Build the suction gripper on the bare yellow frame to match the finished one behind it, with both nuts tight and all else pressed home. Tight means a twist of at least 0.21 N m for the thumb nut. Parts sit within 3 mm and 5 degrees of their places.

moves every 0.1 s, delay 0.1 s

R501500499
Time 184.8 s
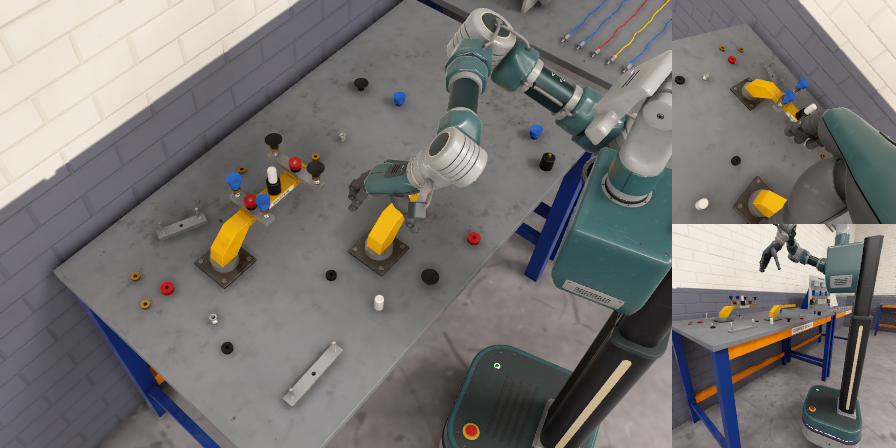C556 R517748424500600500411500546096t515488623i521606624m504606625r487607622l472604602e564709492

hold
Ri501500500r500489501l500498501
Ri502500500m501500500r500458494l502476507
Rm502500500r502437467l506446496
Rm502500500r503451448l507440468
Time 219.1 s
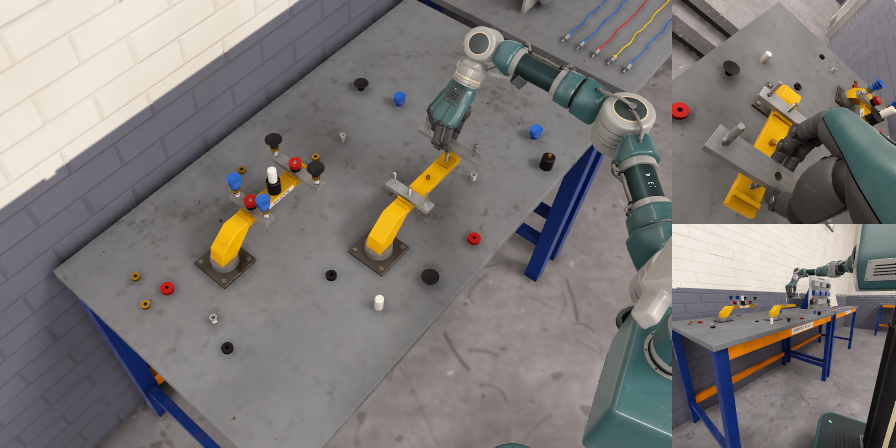C556 R559787502499600499435499424021t514528624i524563625m506563625r490543556l478542551e631739468

R501504498
hold
hold
hold
R500499498
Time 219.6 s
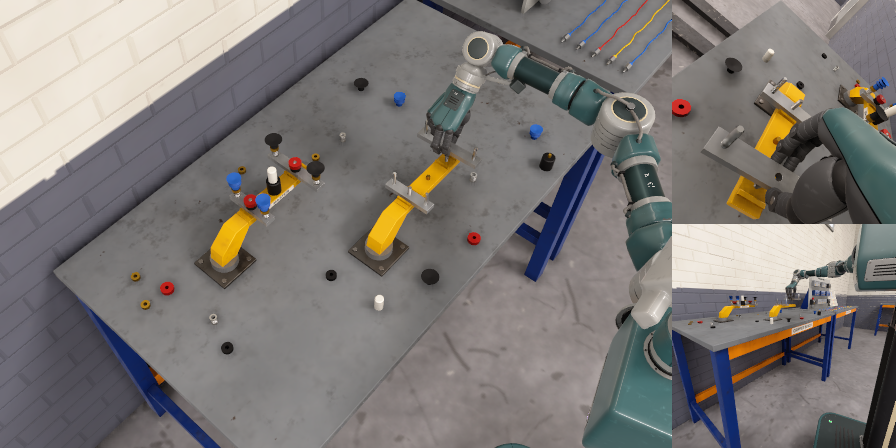C556 R559789502499600499435499424021t514527624i524563625m506563625r490543556l478542551e632740468

R500500498t503519495
R500501498
R500502498
R501502498
R501502498
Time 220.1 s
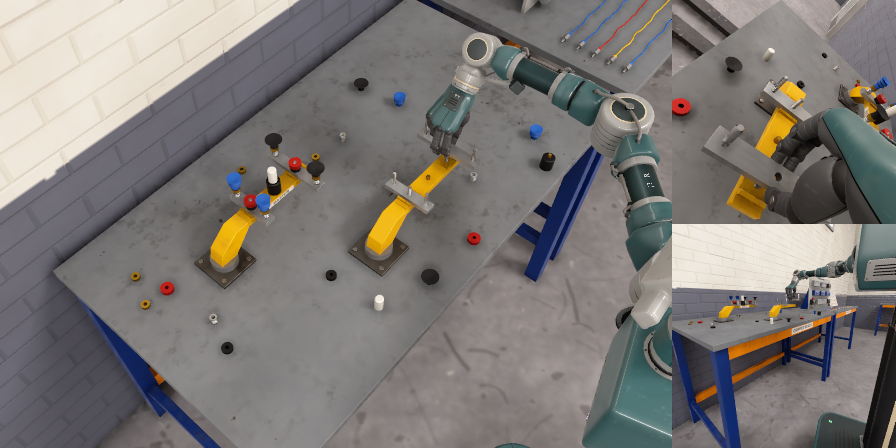C556 R559790502499600499435499424021t515527624i524563625m506563625r490543556l478542551e631740468

hold
hold
hold
R500503498
R501506498
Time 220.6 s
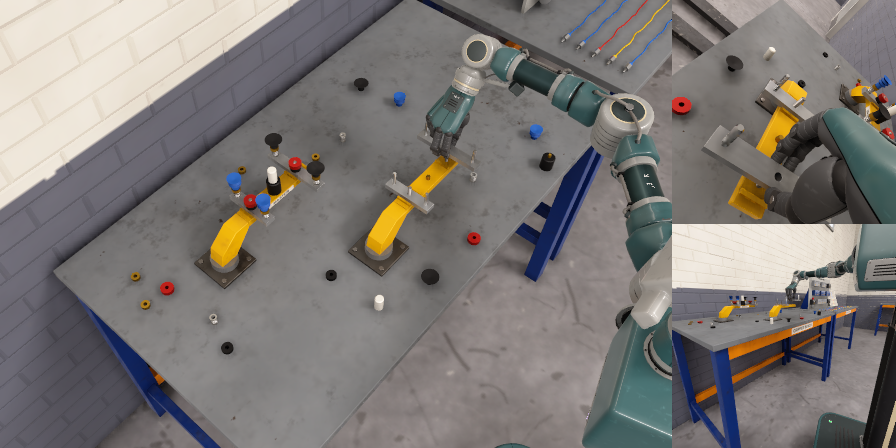C556 R559791502499600499435499424021t515527624i524563625m506563625r490543556l478542551e631740468

R501508498
R501508498
R500508498
R500508498
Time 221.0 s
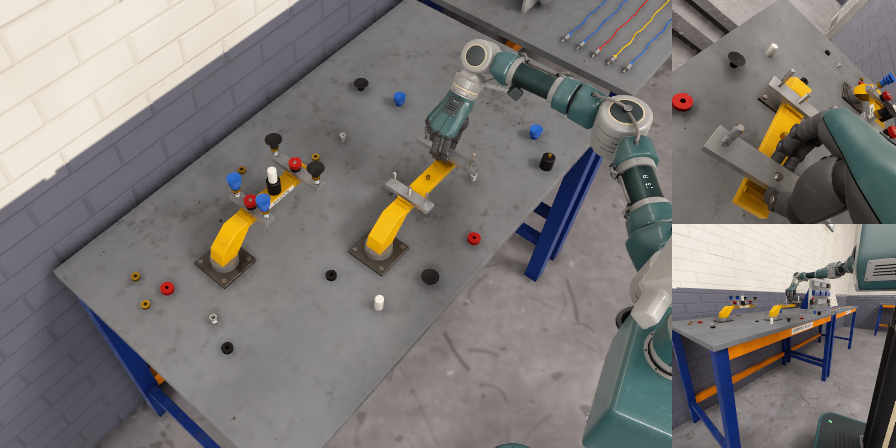C556 R559795502499600499435499424021t515527624i524563625m506563625r490543556l478542551e631742468

R501507498
R501504498
hold
hold
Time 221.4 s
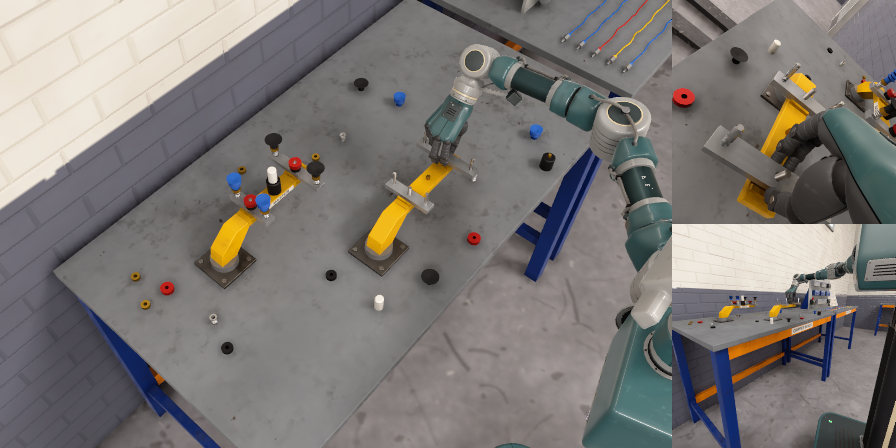C556 R559797502499600499435499424021t515527624i524563625m506563625r490543556l478542551e631743468

R500501499t501510498i499495499m500495499
Rt501500500i500499500m500499500
Rt500499500i500501500m500501500
Rt500499500i500502500m500502500
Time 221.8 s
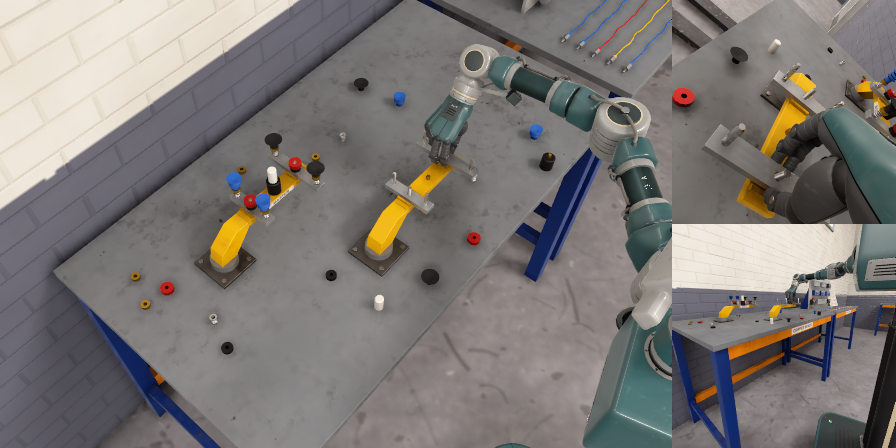C556 R559797502499600499435499424023t515525625i524563625m506563625r490543556l478542551e631743468

R501501498t500499500i500503500m500503500
R501499498t500498500i500504500m500504500
R501492498t500493499i500510500m500510500r500498504l500498503
R501483498t500494500i500509500m500510500r500499504l500499503
